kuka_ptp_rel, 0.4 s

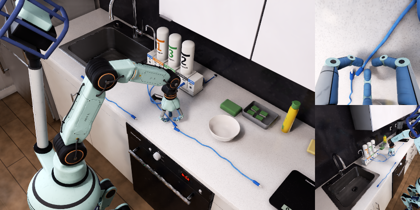R joints 5 14 97 -4 57 -2, 466 -62 922, 0 -7 -100, 100 -2 0, 22, tips 0 -19 132, 16 10 133, -16 9 133. Torso joints 160. Base. Camera -201 -886 2080, 41 58 -71, 81 -58 0

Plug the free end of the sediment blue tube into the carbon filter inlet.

PTP_REL {A1 -0.41, A2 0.60, A3 0.77, A4 -1.16, A5 -1.40, A6 1.20}
GRIP(21.8)
